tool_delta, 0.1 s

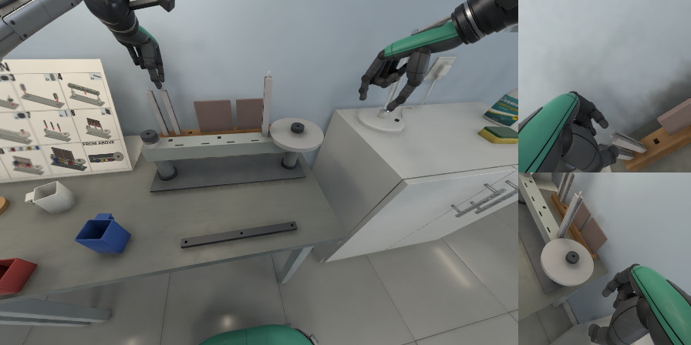R 266 156 373, 0 100 0, -66 0 75, 29, tips 15 16 124, 15 77 126, 6 44 74, -10 40 66, -21 39 60. L -272 191 521, 0 100 0, 19 0 -98, 17, tips 15 -24 124, 15 -69 125, 7 -43 74, -10 -40 66, -21 -39 59. Base. Head -8 30. Camera 410, 3 73 68, 100 -4 0

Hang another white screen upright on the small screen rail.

R500500500500500500499t500500500i500501500m500500500r500500500l500500499 L500499505500500500499t500501500i500501500m500500500r500500499l500500499 B500500500
